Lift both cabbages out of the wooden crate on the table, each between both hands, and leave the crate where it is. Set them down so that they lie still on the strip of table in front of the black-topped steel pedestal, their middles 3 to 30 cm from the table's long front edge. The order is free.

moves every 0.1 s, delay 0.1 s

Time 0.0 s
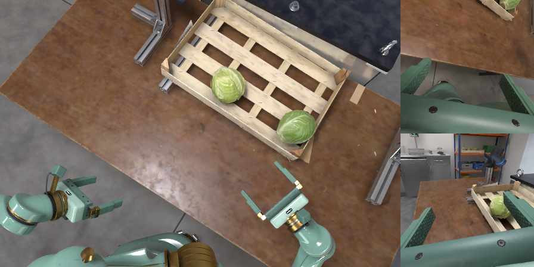C573 R541715289438507578574474561110e545744188 L436717280561573531574463444110e336705269

hold
L501499501
L504498505499499499500
L509497512499497497500e504496503
L514495521498494494500e506493504
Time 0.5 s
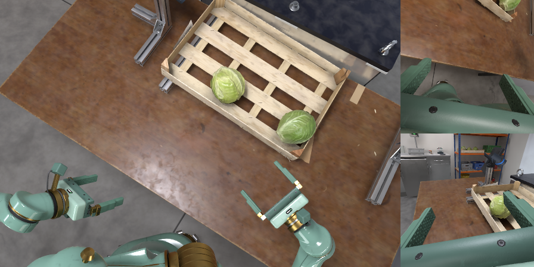C573 R541716289438507578575474561110e545744188 L438717282561572531574461445110e337705269

R500499499 L519492531498492492500e510491506
L523491540498490491500e514488509
L524491549500488490500e516486509
L525490559502487489500e518483509
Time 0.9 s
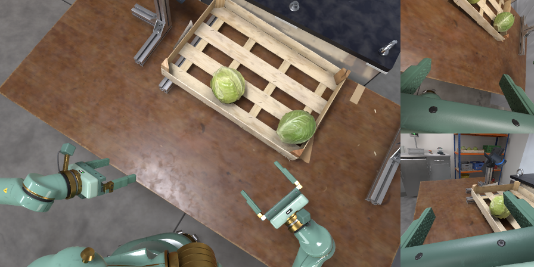C573 R541715289438507578575474561110e545744188 L447714297565566537575451456110e341700272

L524488566504487489500e521482509
L520487571508487490500e523481509
L515485575512487491500e525479508
L509482578515488492500e526478506
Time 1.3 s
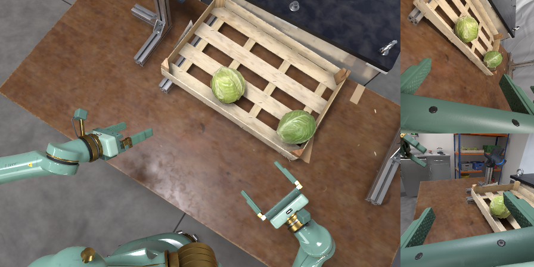C573 R541716289438507578575474561110e545744188 L457709327565553554575442467110e351692276

L504476576518490494500e527478504
L498470570521493496500e527479503
L494465563524495499500e528479502
L492460554524498503500e527481500
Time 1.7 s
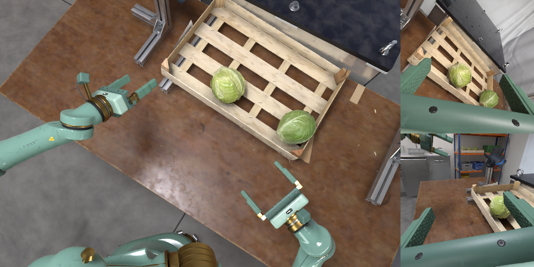C573 R541716289438507578575474561110e545744188 L458698359561530574575446461110e363682278

L492455544524500506500e526482498
L491453534523501507500e525483498
L492454525520503509500
L494456517518503510500
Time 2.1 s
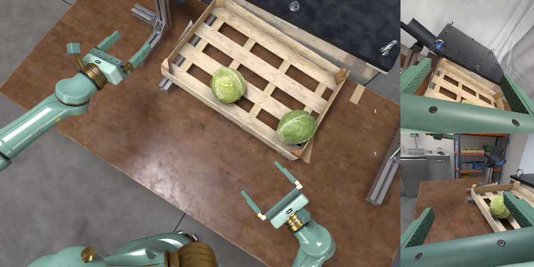C573 R541715289438507578575474561110e545744188 L455679377560509580578470445110e375673277

L496460511516502510500
L497467506512502509500
L497473503509502508500
L498481501507501506500
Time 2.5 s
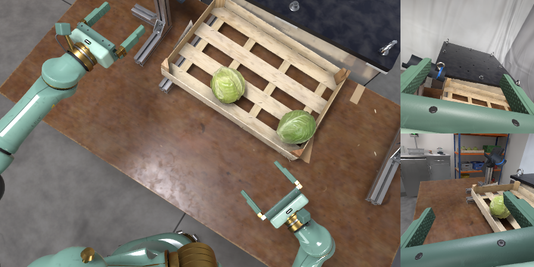C573 R541715289438507578575474561110e545744188 L453663381563501578578494438110e383668275

L499489500
L499496500501500501500
hold
L500499499
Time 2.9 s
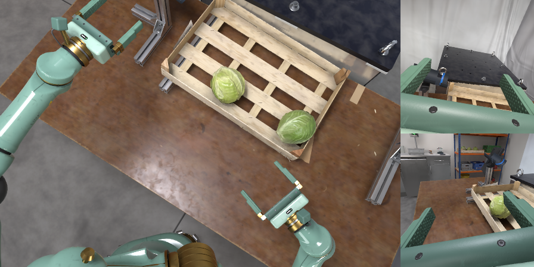C573 R541715289438507578575474561110e545744188 L453659381563500578578500437110e386667274

hold
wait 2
R500496509499499498500 L500499500500500500486
R501492519497499496500
R502489530494498495500 L500500500
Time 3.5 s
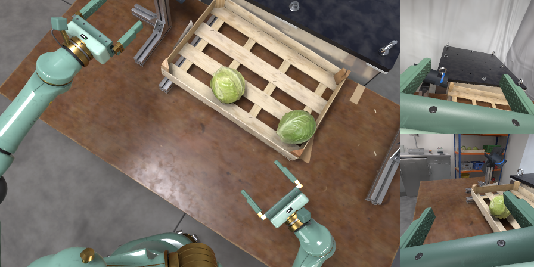C573 R541715291438508578574473562110e547743189 L453659381563500578578500437106e386667274

R503485537493497493500
R503483542492497492500
R503482544492498491500
R503482544492498491500
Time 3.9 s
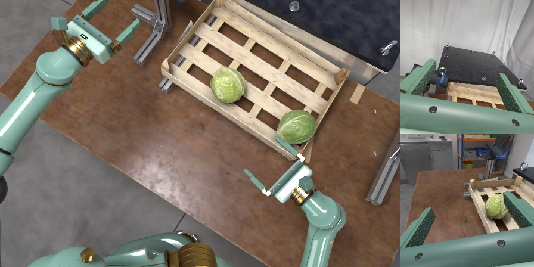C573 R542709306436522573568473568110e563731204 L453659381563500578578500437096e386667274

R503482545493497491500
R504482545493497491500
R504482545492498491500
R503481544492498492500
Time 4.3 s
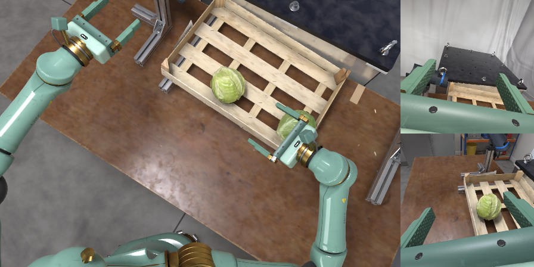C573 R544701326436540566561473575110e574714226 L453659381563500578578500437096e386667274

R504481544492497491500
R505481545493497491500
R505481545493498491500
R504482544493498491500
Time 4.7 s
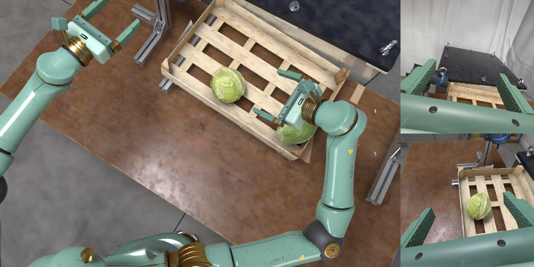C573 R545693346439555557553476581110e573698251 L453659381563500578578500437096e386666274

R504483541493498491500
R503485533494499493500
R502489523496499495500
R502494512
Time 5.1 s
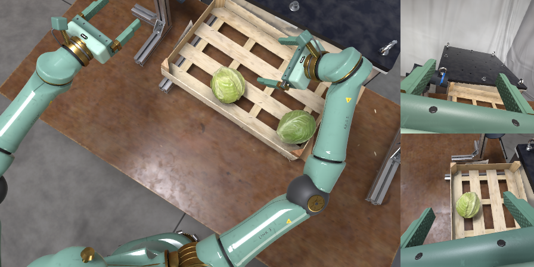C573 R547686363444568547548480586110e559681275 L453659381563501578578500437096e386666274

hold
hold
R501499499
hold
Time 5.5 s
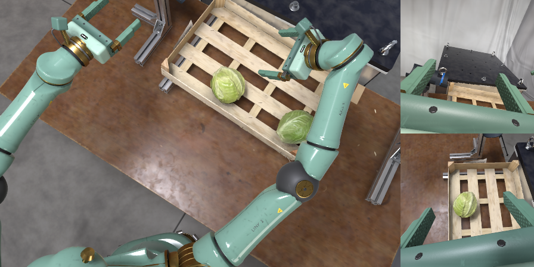C573 R547685366445570546547480586110e554677279 L453659381563500578578500437096e386667274

hold
R500498499
R500498498 L500499498
hold
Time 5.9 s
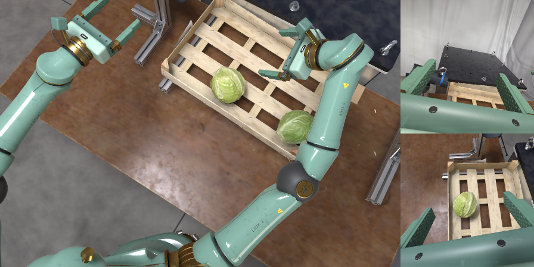C573 R547684366445570546547479586110e554677279 L453659381563501578578500437096e386667274

L499499499
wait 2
R500501500 L500500499
R499505500e500501500 L500505500e495507504
R499510500e501505498 L499511501e492512506
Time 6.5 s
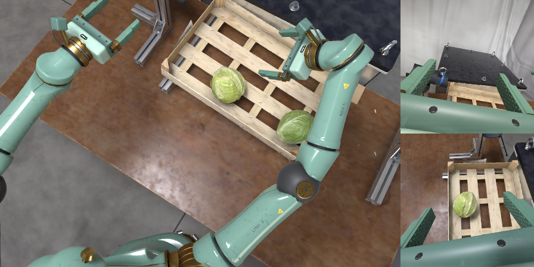C573 R547684366445570546547479586110e555677279 L453659381563500578578500437096e385666274

R499515501499500500500e503511498 L499516502e492515505
R499519501e504514498 L500519501e491515506
R500523500e506517497 L500522500500500499500e489518507
R501523499e506519497 L500523500e489518507
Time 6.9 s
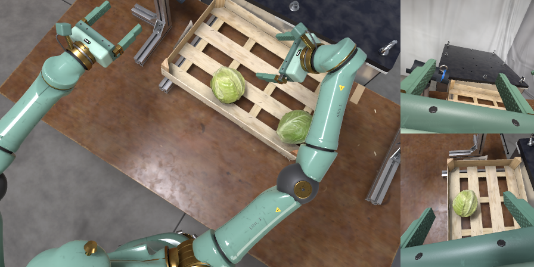C573 R547691367445570546547480586110e556681278 L453666382563500578578500437096e382673277

R499520500e505519498 L499520500e490516506
R499519499e504520500 L499519500e491515506
R499519499e503520500 L500518499e493515506
R500522500e503522500 L500521500e492516506
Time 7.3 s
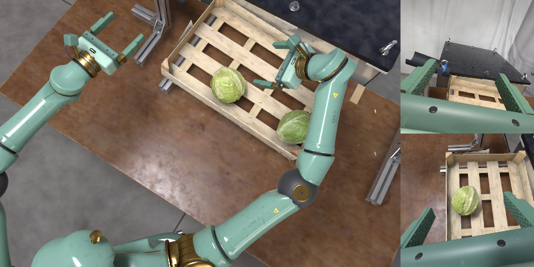C573 R547701367446570546547480586110e558690277 L452677382563500578578499437096e377681280

R500522500499500500500e503523501 L500522500e492516506
R499520499e503522501 L500520500499500500500e493515505
R499519499e503522500 L500519499e493515505
R500519499e503523501 L500519499e493515505
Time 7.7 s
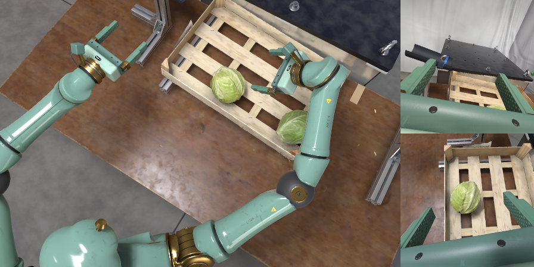C573 R547711367446571546547480586110e560700277 L452686383563501578578499437096e374688283

R500520500e503523501 L500520500e493515505
R499519499e503522501 L500519499e494514505
R499517499e502522501 L500517499e494514505
R500518499e502523502 L499518499e494514505
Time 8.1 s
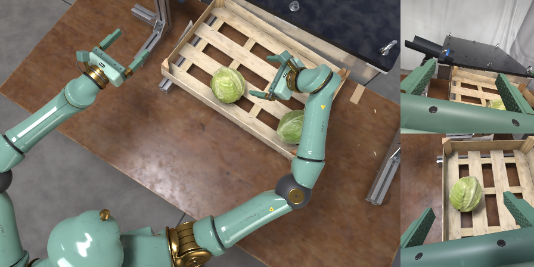C573 R547720367446571546547480586110e561711278 L453695383563501578578499437096e371694285

R500520499e502525502 L500520499e494515505
R500521499e503527502 L500521499e494516506
R499519499e502525502 L500519499e494515506
R499519499e502525502 L500518499e494515505
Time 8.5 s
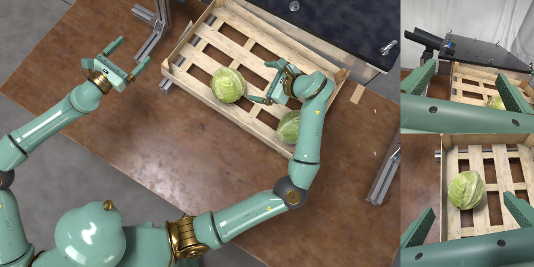C573 R547729367446571546547480586110e562722278 L452704383563501578578499437096e368701287

R499517499e502524502 L500517499e495514505
R500516499e501521502 L500515498e495512504
R500515498501499500500e501522502 L500515498e496513504
R500517498e501526503 L500517498e496514504
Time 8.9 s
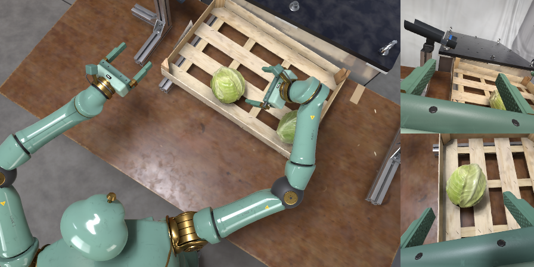C573 R547737367446570546547480586110e563732279 L452712382563501578578499437096e366707290

R500516499e501525504 L501515498501500500500e496513503
R500511498e500519503 L501509497e497510502
R499505497e500511501 L500504496e498506501
R499501497e500503499 L500501497e499502500
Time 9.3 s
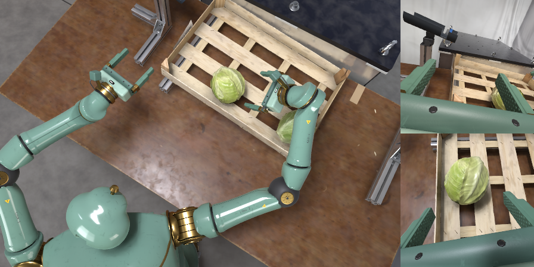C573 R547744367446570546547480586110e564742280 L453719382563500578578499437096e364712291

Re500499498 L500499498
hold
R500501500500500500500
hold
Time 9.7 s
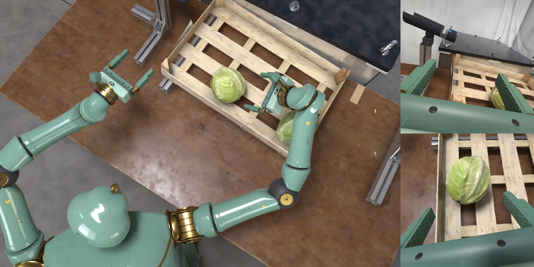C573 R547744366446570546547480586110e564743280 L453718381563500578578500437096e364712291

hold
Re500495498
Re499488494
R499499499e497481490
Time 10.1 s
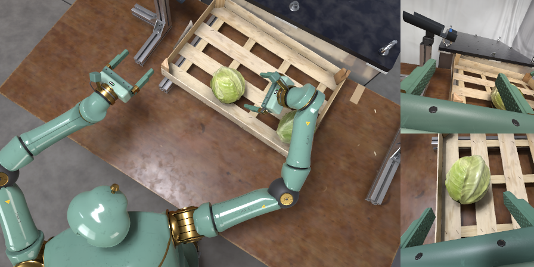C573 R547744366446570546547480586110e564742280 L453719381563500578578500437096e364712291

Re496479490
R500500499500500501500e495478491
R500500499e493475492
Re491475493
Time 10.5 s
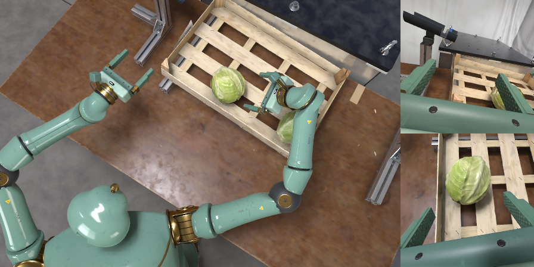C573 R547744366445570546547480586110e562734276 L453719381563500578578500437096e364712291

Re488473494
R500500499e486473497
Re485474499
R501500499e486479501
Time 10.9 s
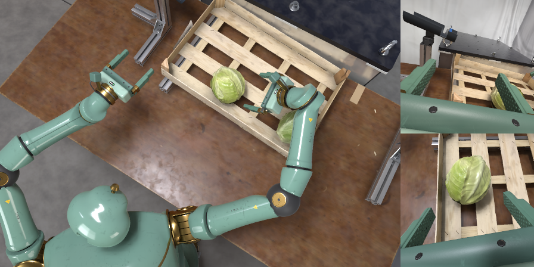C573 R547744366445570546547479586110e557722273 L453719381563500578578500437096e364712291

Re492489501
hold
hold
hold
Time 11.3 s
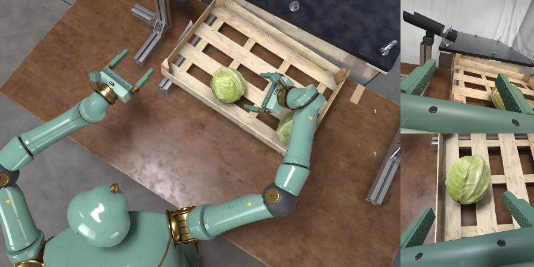C573 R547744366446570547547479586110e553716273 L453719381563500578578500437096e364712291

R499499500 L500501500
R499502501 L503507502
R500505503 L506514506
R500508505 L509523510501501500500
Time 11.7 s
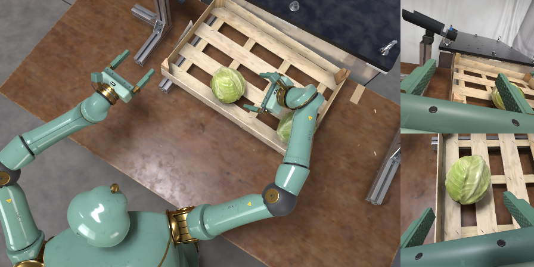C573 R547745367446570547547479586110e553716273 L454721382563500578578500437096e364713292

R499511507 L511531513
R498513508500499501500 L512535515
R499512508 L513536516
R499512508 L513536515
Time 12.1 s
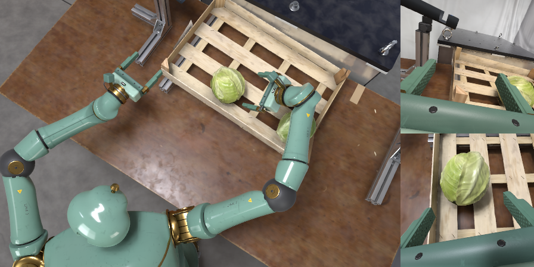C573 R547750370445569546546480586110e554719276 L459735388563500577577500437096e367725299

R498511508 L512533513
R499508506500499500500 L509525510
R500506503 L506518507
L503509503
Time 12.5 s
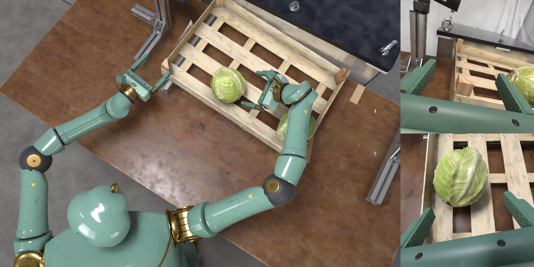C573 R546755374444570545545480587110e554721280 L463748394563500577577500437096e373739305

L501502500
hold
hold
R496507502
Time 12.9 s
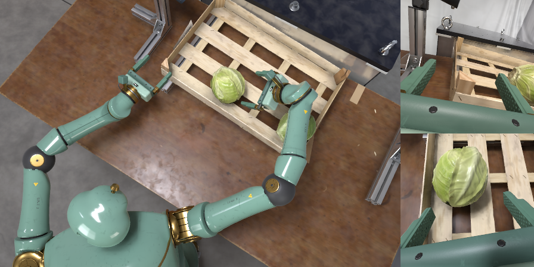C573 R546755374444570545545480587110e555722280 L464750395563500577577500437096e374742306

R493515504
R490523506
R488527507
R487526507
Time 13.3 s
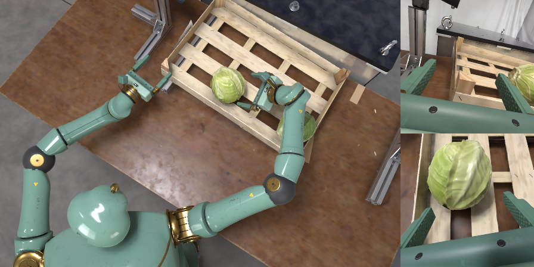C573 R543763376444570545545480587110e555724281 L464750395563500578578500437096e374742306

R487522507
R486515506
R487508506e497498506
R486504507 L500500500
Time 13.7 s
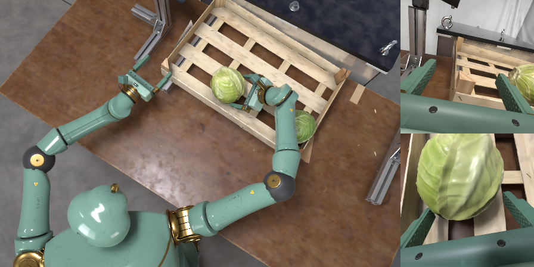C573 R537772380444570545545480587110e556727284 L464750395563500578578500437096e374742306

R483501510500499500500 L501503501
R478500514497496501500 L503508503
R474499518495494502500 L503511505
R471496519494492502500 L505513505
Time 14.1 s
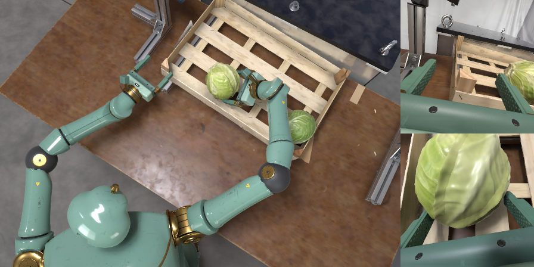C573 R529772385441570540541483590110e553726290 L465752396563500578578500437096e375743306

R471495519494491502500 L506515506
R471496519495492503500 L506515507
R474496518495493503500 L506512506
R479495515496494502500 L505509505
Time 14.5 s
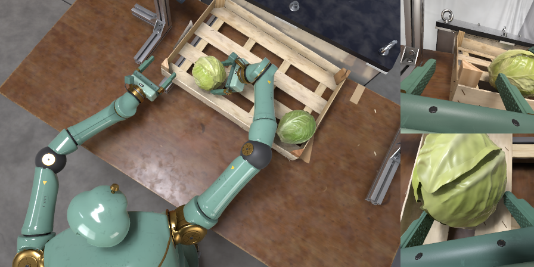C573 R516771393434571525529494596110e541727306 L467759399563500578578500437096e379751308

R482496513497495501500 L504508504
R487497510498496501500 L503505503
R491498507499498501500 L502503502
R496498504
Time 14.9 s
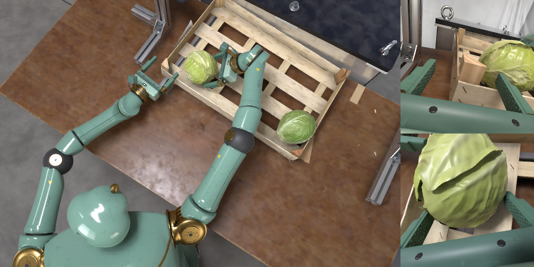C573 R508770398431571515521499598110e530732319 L469762401563500577577500437096e383755308

hold
hold
R499501501500501503492 L501501501
R497503501501501505500 L502501502
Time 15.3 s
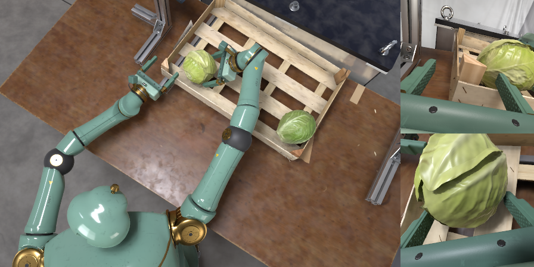C573 R507770399430570515520500598109e528734320 L469762401563500577577500437096e384756308

R495506501502501508500 L503502503
R493508501502500510500 L504503505
R492508501502500511500 L505503505
R491508500501499510500 L505504506
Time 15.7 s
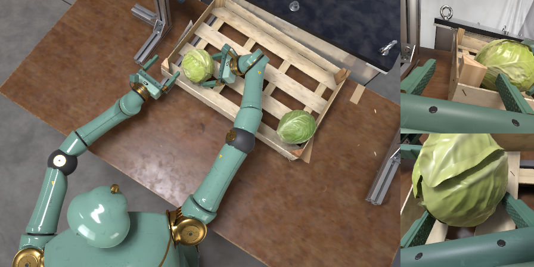C573 R505773400422560518521499598103e531736320 L470762403564500577577499436096e386758307

R490504499501499507500 L506504506
R490503498500499504500 L506504504
R492501497 L505504503
R494501498 L505504503
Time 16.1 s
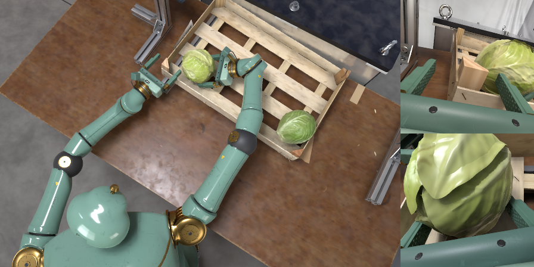C573 R502775400417553519522499598104e533739319 L471763404564500577577498436096e390760307

L503504502
hold
hold
L502504501
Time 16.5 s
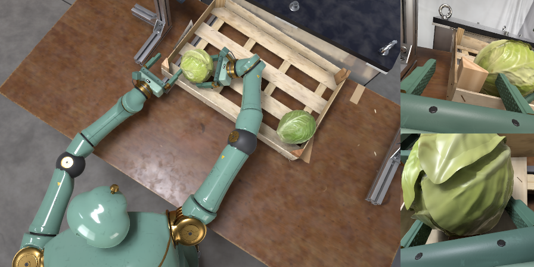C573 R501775400417553518521500598103e533739319 L472763405564500577577498436096e392760306

hold
R499497499 L503502501
R498495498 L504499501
R497488498 L504492501502499502500
R497481497 L504485501
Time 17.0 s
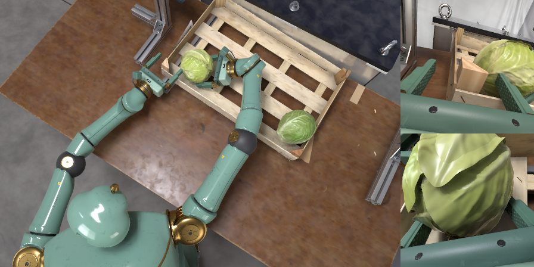C573 R501775400417553518522501598104e533739319 L473762405564500577577499436096e392760306

R497472496 L502476499
R496465495502498501497 L501470498
R496461493 L501466496
R497460491 L501464494
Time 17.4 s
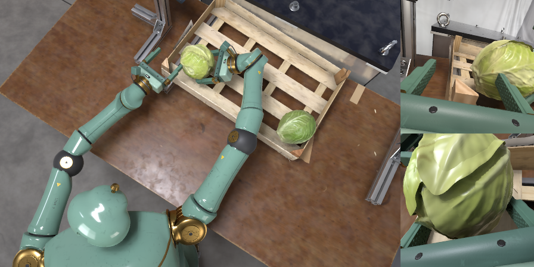C573 R501764400418554518522500598105e533735318 L473752404564500577577500436095e393753306

R496459487 L501463491
R496461485 L501466489
R496467486 L501472489
R497475489 L501480492
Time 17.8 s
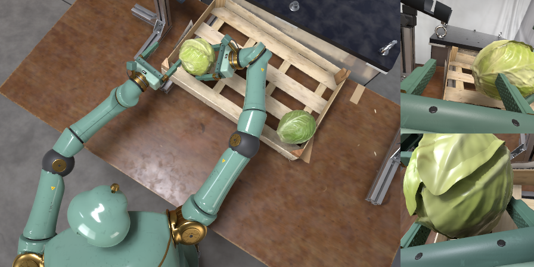C573 R501749395418554519522500597105e533728314 L473737400564499577577500436095e391738303

R497485493 L501490497
R497491495 L501496499
hold
R497494496
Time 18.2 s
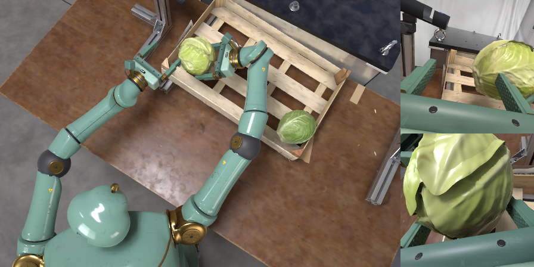C573 R501746394418554519522500597105e533725313 L473733399564500577577500436096e390733301

R497494495 L501499499
R497494488501499501500 L501499493500499500500
R496493479501500501500 L501498484500500500500
R495492467501501501500e525484463 L502497474500501500500
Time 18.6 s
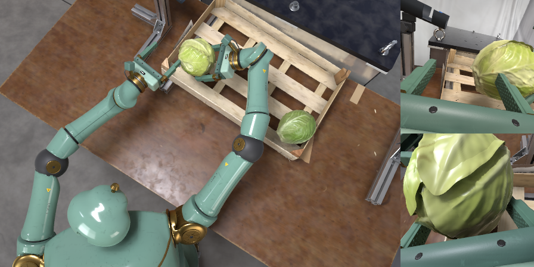C573 R501746392418554519523501597105e535724310 L473734396565500576576500435095e389732301

R495493458501502501500 L502499467500502500500
R494495453501502501500 L502500462500503500500
R493497451501501501500 L502503460500503501500
R493502450501501501500 L503508459500503501500e484484491
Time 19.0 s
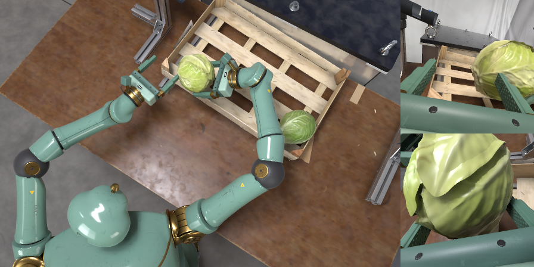C573 R500746375420554525530500595105e547719292 L472733381569499572572500431095e378724299

R493507450501501501500e523508454 L503512460500503500500e487489494
R492513453501500502500e518510458 L504518462500503500500
R492519456500500502500 L504524465499502501500
R492523458500500501500 L504528467499502501500
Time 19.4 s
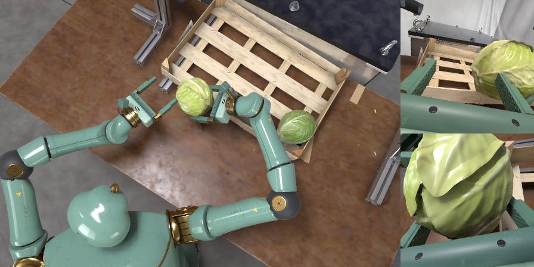C573 R499752356421554531536500593105e557722271 L472740364574499567567500426095e369721297

R493523458501500501500 L504528467500502501500
R492524458501500501500 L504529467500502501500
R492524459500500501500 L504529468500502501500
R492525460500500501500 L504529469500501500500
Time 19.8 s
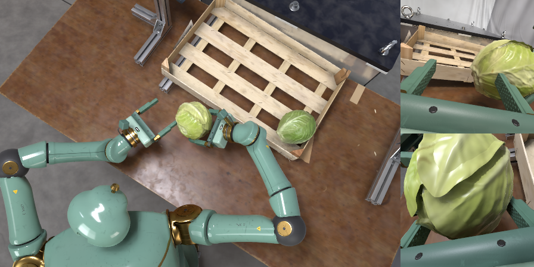C573 R499764340423554535541500591105e560724254 L472752349578500563563500422095e364725299

R493524463501500501500 L504529471500501500500
R493523469501499501505 L504527476e509514507
R493522476501499501500 L504526482500500501500e510512506
R493519482 L504524488
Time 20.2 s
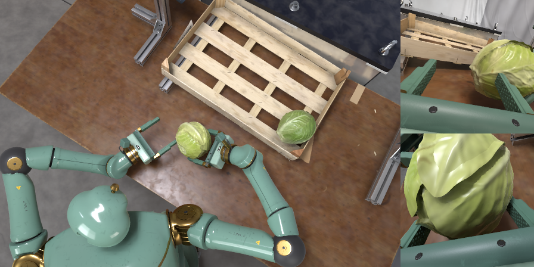C573 R498776327425554538545499589105e559725240 L471764337580499560560500420094e362732302

R493517487501498502500 L504521493
R493514491 L504518497
R493510494 L504514499
R493505495 L504510500501498501500
